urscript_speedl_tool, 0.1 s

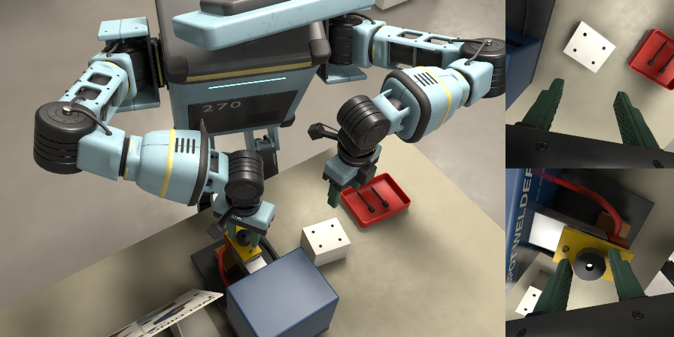R -2 920 539, 0 100 0, -92 0 40, 42. L 203 841 599, 0 100 0, 74 0 68, 58. Base. Camera 1091, 1 79 62, 100 -2 0

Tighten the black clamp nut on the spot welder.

speedl(in_tool([0.001, 0.004, 0.007, 0.03, 0.03, -1.94]), a=5) # right
rq_move(158) # right
speedl(in_tool([0.000, 0.000, 0.000, 0.00, 0.00, 0.00]), a=5) # left
rq_move(121) # left
set_base([0.000, 0.000, 0.00])
